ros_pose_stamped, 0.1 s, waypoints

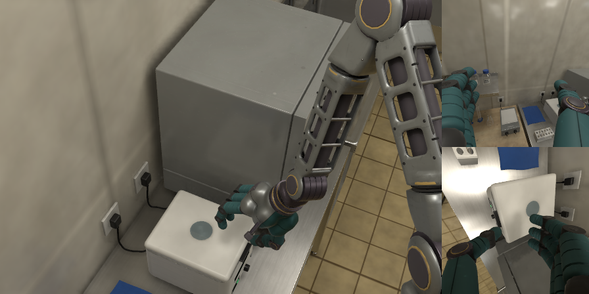R 233 -653 289, 25 -36 -90, 51 -74 44, 71, tips 0 -51 232, 37 48 235, 0 48 235, -37 48 235. L 582 1 821, 51 -85 -7, -85 -52 5, 202, tips 0 120 232, 37 -117 234, 0 -117 234, -37 -117 234. Camera 633 119 1572, -25 -63 -74, -94 34 3
right_pose: {position: {x: 0.2335, y: -0.6526, z: 0.2889}, orientation: {x: 0.932, y: 0.287, z: 0.067, w: 0.213}}
right_gripper: {position: 0.0709}
right_thumb: {thumb_x: 0.0000, thumb_y: -0.0510, thumb_z: 0.2320}
right_index: {index_x: 0.0368, index_y: 0.0482, index_z: 0.2345}
right_middle: {middle_x: 0.0000, middle_y: 0.0482, middle_z: 0.2345}
right_ring: {ring_x: -0.0368, ring_y: 0.0482, ring_z: 0.2345}
left_pose: {position: {x: 0.5823, y: 0.0008, z: 0.8214}, orientation: {x: 0.647, y: -0.344, z: 0.584, w: 0.350}}
left_gripper: {position: 0.2017}
left_thumb: {thumb_x: 0.0000, thumb_y: 0.1196, thumb_z: 0.2318}
left_index: {index_x: 0.0368, index_y: -0.1169, index_z: 0.2345}
left_middle: {middle_x: 0.0000, middle_y: -0.1169, middle_z: 0.2345}
left_ring: {ring_x: -0.0368, ring_y: -0.1169, ring_z: 0.2345}

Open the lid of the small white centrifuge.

right_pose: {position: {x: 0.2288, y: -0.6468, z: 0.2425}, orientation: {x: 0.905, y: 0.324, z: 0.090, w: 0.259}}
right_gripper: {position: 0.0711}
right_thumb: {thumb_x: 0.0000, thumb_y: -0.0510, thumb_z: 0.2321}
right_index: {index_x: 0.0369, index_y: 0.0484, index_z: 0.2350}
right_middle: {middle_x: 0.0000, middle_y: 0.0484, middle_z: 0.2350}
right_ring: {ring_x: -0.0369, ring_y: 0.0484, ring_z: 0.2350}
left_pose: {position: {x: 0.5824, y: 0.0004, z: 0.8211}, orientation: {x: 0.646, y: -0.343, z: 0.585, w: 0.350}}
